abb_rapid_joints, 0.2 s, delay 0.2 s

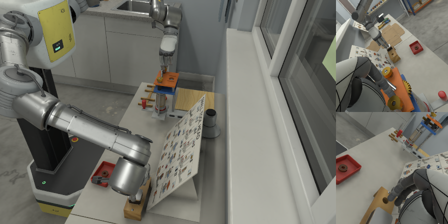R joints 67 69 -86 59 142 -73 -102, 619 -498 122, 0 0 -100, -2 100 0, 58, tips 13 14 134, 25 88 136, 7 88 135, -11 43 72. L joints 98 55 -93 111 115 -37 -23, 596 41 292, 1 0 -100, -6 100 0, 11, tips 16 -32 134, 16 -69 136, 7 -48 67, -11 -46 60. Torso joints 728. Base. Camera 779 -954 816, -12 78 -61, 98 19 5
T_ROB_R: MoveAbsJ [67.1,68.7,-85.7,59.0,142.0,-73.3,-102.2], vmax, fine, tool0;
T_ROB_R: g_MoveTo 58.0;
T_ROB_R: Set_thumb [12.5,13.8,134.2];
T_ROB_R: Set_index [25.4,88.1,135.6];
T_ROB_R: Set_middle [6.8,87.9,135.3];
T_ROB_R: Set_ring [-10.6,43.4,71.9];
T_ROB_L: MoveAbsJ [98.3,54.9,-93.5,110.6,115.3,-37.2,-22.8], vmax, fine, tool0;
T_ROB_L: g_MoveTo 10.9;
T_ROB_L: Set_thumb [15.5,-31.8,133.6];
T_ROB_L: Set_index [16.2,-69.3,135.6];
T_ROB_L: Set_middle [7.4,-48.5,67.4];
T_ROB_L: Set_ring [-11.0,-46.3,60.1];
Set_torso [727.7];
Set_base [0.0,0.0,0.0];

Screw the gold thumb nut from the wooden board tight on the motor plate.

T_ROB_R: MoveAbsJ [67.1,68.8,-85.7,59.0,142.1,-73.4,-102.3], vmax, fine, tool0;
T_ROB_R: g_MoveTo 58.4;
T_ROB_R: Set_thumb [12.4,13.9,134.3];
T_ROB_R: Set_index [25.4,87.8,134.8];
T_ROB_R: Set_middle [6.8,88.2,135.4];
T_ROB_R: Set_ring [-10.6,42.6,71.3];
T_ROB_L: MoveAbsJ [89.4,42.5,-75.7,87.5,132.3,-78.0,-75.9], vmax, fine, tool0;
T_ROB_L: g_MoveTo 0.0;
T_ROB_L: Set_thumb [15.5,-44.4,129.8];
T_ROB_L: Set_index [18.7,-55.0,131.5];
T_ROB_L: Set_middle [7.3,-48.0,67.9];
T_ROB_L: Set_ring [-11.0,-45.7,60.4];
Set_base [0.1,0.1,0.0];
